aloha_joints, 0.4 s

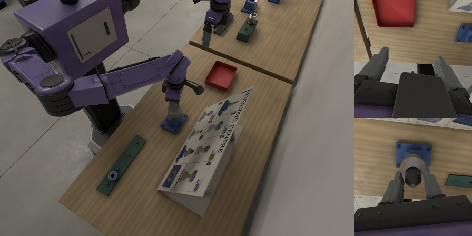R joints 103 13 80 81 -45 -103 -105, 516 11 139, 0 0 -100, 40 -92 0, 39. L joints 164 -1 -7 96 26 -81 15, 496 284 274, 0 0 -100, 0 -100 0, 94. Torso joints 752. Base. Camera 789 -373 809, -29 43 -85, 80 60 3
[2.869, -0.024, -0.122, 1.684, 0.463, -1.409, 0.268, 1.00, 1.791, 0.225, 1.405, 1.406, -0.780, -1.801, -1.835, 0.42, 0.752, 0.000, 0.000, 0.000]

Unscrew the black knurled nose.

[2.868, -0.024, -0.123, 1.685, 0.462, -1.406, 0.266, 1.00, 1.938, 0.181, 1.215, 1.399, -0.670, -1.639, -0.941, 0.42, 0.753, 0.000, 0.000, 0.000]
